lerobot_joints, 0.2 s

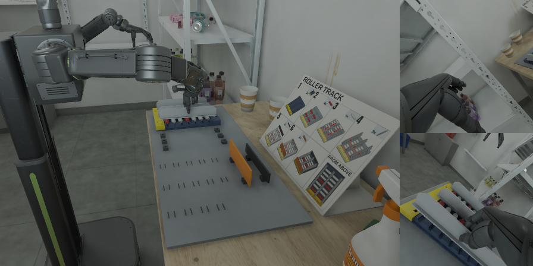R joints 96 35 -114 93 122 -39 -46, 508 -51 85, 0 0 -100, 7 100 0, 0, tips 13 35 104, 20 45 105, 5 46 105, -9 36 47, -18 36 42. L joints 132 116 -103 130 78 -68 16, 390 441 280, 31 0 -95, -95 0 -31, 81, tips 13 10 103, 18 -89 104, 3 -90 105, -11 -90 102, -24 -88 86. Torso joints 787. Base. Camera 252 -1100 541, 25 85 -46, 96 -28 0
{"right_j1.pos": 96.1, "right_j2.pos": 34.7, "right_j3.pos": -113.9, "right_j4.pos": 93.2, "right_j5.pos": 122.0, "right_j6.pos": -39.3, "right_j7.pos": -46.4, "right_grip.pos": 0, "right_thumb_x.pos": 12.6, "right_thumb_y.pos": 35.3, "right_thumb_z.pos": 103.8, "right_index_x.pos": 20.0, "right_index_y.pos": 45.4, "right_index_z.pos": 105.2, "right_middle_x.pos": 5.0, "right_middle_y.pos": 45.6, "right_middle_z.pos": 104.7, "right_ring_x.pos": -8.8, "right_ring_y.pos": 35.5, "right_ring_z.pos": 47.1, "right_little_x.pos": -18.5, "right_little_y.pos": 35.5, "right_little_z.pos": 42.5, "left_j1.pos": 132.2, "left_j2.pos": 116.1, "left_j3.pos": -103.0, "left_j4.pos": 130.3, "left_j5.pos": 77.8, "left_j6.pos": -67.7, "left_j7.pos": 16.0, "left_grip.pos": 100, "left_thumb_x.pos": 12.7, "left_thumb_y.pos": 10.3, "left_thumb_z.pos": 103.3, "left_index_x.pos": 17.7, "left_index_y.pos": -89.0, "left_index_z.pos": 104.3, "left_middle_x.pos": 3.3, "left_middle_y.pos": -89.5, "left_middle_z.pos": 105.2, "left_ring_x.pos": -10.6, "left_ring_y.pos": -90.1, "left_ring_z.pos": 102.1, "left_little_x.pos": -23.7, "left_little_y.pos": -87.9, "left_little_z.pos": 85.7, "t1.pos": 786.5, "forward.pos": 0.0, "left.pos": 0.0, "turn_left.pos": 0.0}

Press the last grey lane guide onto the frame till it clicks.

{"right_j1.pos": 93.6, "right_j2.pos": 36.5, "right_j3.pos": -112.1, "right_j4.pos": 93.5, "right_j5.pos": 122.9, "right_j6.pos": -37.9, "right_j7.pos": -49.7, "right_grip.pos": 1, "right_thumb_x.pos": 17.7, "right_thumb_y.pos": 69.3, "right_thumb_z.pos": 81.8, "right_index_x.pos": 15.4, "right_index_y.pos": 27.1, "right_index_z.pos": 95.2, "right_middle_x.pos": 3.7, "right_middle_y.pos": 27.7, "right_middle_z.pos": 93.7, "right_ring_x.pos": -8.5, "right_ring_y.pos": 35.3, "right_ring_z.pos": 47.5, "right_little_x.pos": -18.1, "right_little_y.pos": 35.1, "right_little_z.pos": 42.7, "left_j1.pos": 132.2, "left_j2.pos": 116.1, "left_j3.pos": -103.0, "left_j4.pos": 130.4, "left_j5.pos": 77.7, "left_j6.pos": -67.7, "left_j7.pos": 16.0, "left_grip.pos": 100, "left_thumb_x.pos": 12.6, "left_thumb_y.pos": 10.3, "left_thumb_z.pos": 103.3, "left_index_x.pos": 17.8, "left_index_y.pos": -89.0, "left_index_z.pos": 104.3, "left_middle_x.pos": 3.3, "left_middle_y.pos": -89.5, "left_middle_z.pos": 105.2, "left_ring_x.pos": -10.6, "left_ring_y.pos": -90.1, "left_ring_z.pos": 102.1, "left_little_x.pos": -23.7, "left_little_y.pos": -87.9, "left_little_z.pos": 85.7, "t1.pos": 786.5, "forward.pos": 0.0, "left.pos": -0.1, "turn_left.pos": 0.0}
